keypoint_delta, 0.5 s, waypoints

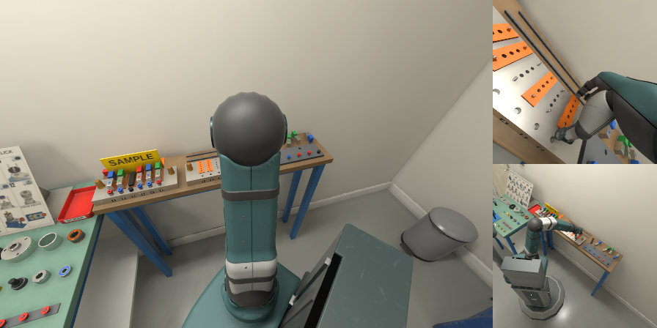R -31 553 618, 17 98 5, -29 0 96, 47, tips 15 4 124, 15 87 125, 6 44 64. Base. Head -53 44. Camera 600, 0 69 72, 100 0 0

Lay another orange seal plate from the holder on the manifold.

R500500500503500490497500510t500494500i500509500m500499506 B500500500
